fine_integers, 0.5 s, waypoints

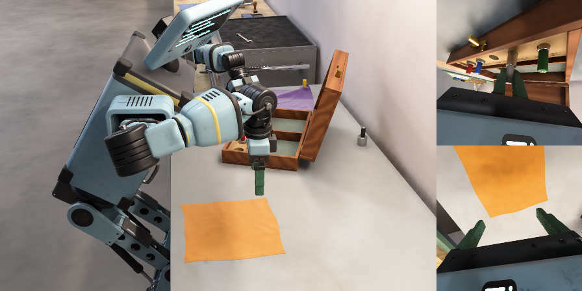R 387 -440 163, 0 0 -100, 0 100 0, 110. L 427 174 83, 34 -64 -69, 88 47 0, 14. Base. Camera 302 -1460 794, -1 88 -47, 100 -1 -4
38725,-44007,16266,1,31414,-2,11000,42658,17431,8311,12283,20574,-5303,1381,0,0,0

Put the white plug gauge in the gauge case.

38716,-44005,16270,1,31413,-2,11000,42665,17397,7118,12274,20566,-5298,0,-4,4,0
